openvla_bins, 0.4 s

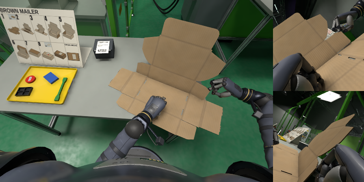R 356 -6 614, -72 11 68, -50 -77 -40, 0, tips 21 44 80, 17 46 124, 6 44 74, -10 40 66, -22 39 60. L 137 71 621, 42 0 91, -49 84 23, 0, tips 21 -44 80, 17 -50 125, 6 -44 74, -10 -40 66, -22 -39 60. Camera 1375, 0 -53 -85

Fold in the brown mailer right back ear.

114 140 113 136 143 129 0 128 128 128 128 128 128 128 128 128 128 128 128 128 128 128 128 128 128 128 128 128 0 128 128 128 128 128 128 128 128 128 128 128 128 128 128 128
